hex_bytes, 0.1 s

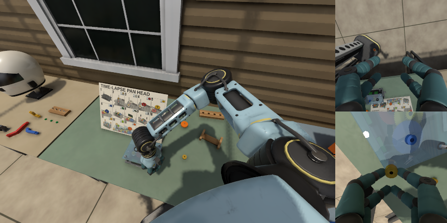R -58 584 187, 10 99 -7, 65 -1 76, 18, tips 18 -17 131, 19 18 132, -19 6 127, -19 -7 127. L -500 304 -155, 0 100 0, -91 0 42, 40, tips 19 28 131, 19 -28 131, -19 -28 131, -19 27 131. Base. Head -30 48. Camera 675, 0 74 67, 100 0 0

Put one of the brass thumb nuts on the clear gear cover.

8037D17FF8457F8A42F8D80080080080081B80C80081180A8007F080A800800800800800800A36800800800800800800800800800800800800800800800800800
